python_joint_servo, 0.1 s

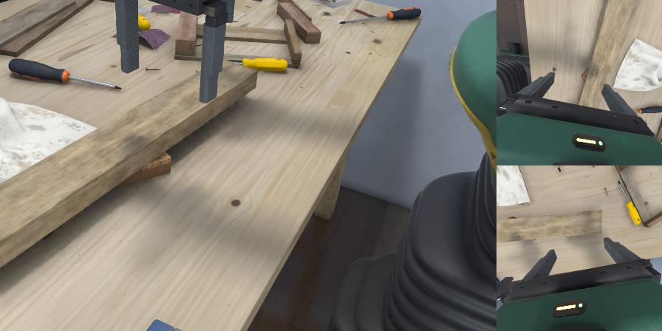R joints -22 35 -7 87 5 58 14, 529 -56 209, 0 0 -100, 0 -100 0, 110. L joints -14 35 -14 95 11 51 77, 528 173 177, 0 0 -100, 99 -13 0, 110. Torso joints 630. Camera 234 700 470, 26 -78 -57, -92 -38 10
right.servo_j([-0.382, 0.607, -0.125, 1.522, 0.081, 1.017, 0.236])
right.gripper.move(0.110)
left.servo_j([-0.240, 0.605, -0.252, 1.662, 0.184, 0.894, 1.352])
left.gripper.move(0.110)
torso.move(0.630)

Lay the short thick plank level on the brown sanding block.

finish()
